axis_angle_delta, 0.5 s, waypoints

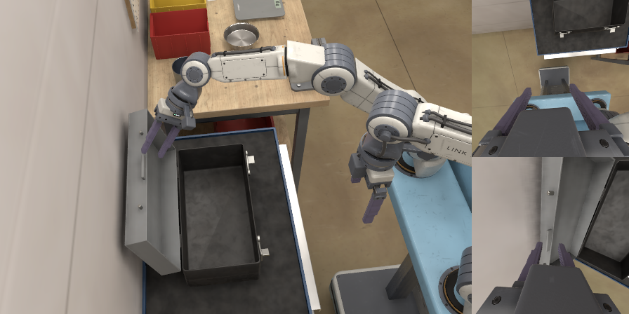R 954 -220 370, 54 26 -80, -83 0 -56, 33. L 527 44 501, 0 0 -100, 0 -100 0, 80. Camera 798 488 1310, -4 -58 -82, -99 11 -3

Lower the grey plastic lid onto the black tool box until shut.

right position: 1.1 0.6 -1.6
left position: 0.0 0.0 0.0
